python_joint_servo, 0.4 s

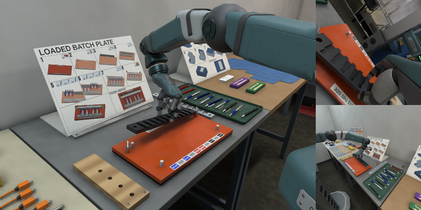R joints 86 79 35 106 156, 96 -560 76, 24 9 -97, -38 92 0, 21, tips 13 24 124, 15 74 125, 6 45 62. Torso joints 727. Base. Camera 436 96 460, -39 -82 -42, -91 41 5
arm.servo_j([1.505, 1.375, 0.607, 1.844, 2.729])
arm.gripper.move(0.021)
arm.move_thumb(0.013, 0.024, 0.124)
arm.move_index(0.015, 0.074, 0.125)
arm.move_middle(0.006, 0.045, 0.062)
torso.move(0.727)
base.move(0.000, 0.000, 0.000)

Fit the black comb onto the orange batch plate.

arm.servo_j([1.497, 1.409, 0.580, 1.846, 2.775])
arm.gripper.move(0.005)
arm.move_thumb(0.018, 0.059, 0.110)
arm.move_index(0.020, 0.039, 0.112)
